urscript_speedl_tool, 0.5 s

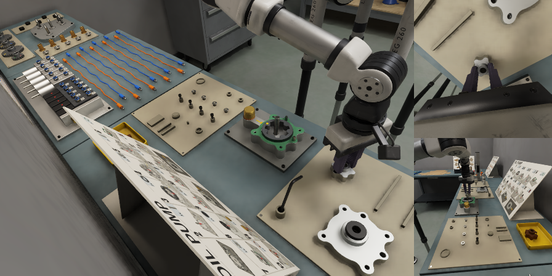R 242 494 371, 0 100 0, -94 0 -35, 24. Base. Camera 527, -9 71 70, 99 13 0

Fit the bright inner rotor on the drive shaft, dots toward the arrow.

speedl(in_tool([-0.007, 0.004, -0.100, 0.00, 0.00, -0.02]), a=5)
rq_move(221)
set_base([0.000, 0.000, 0.000])
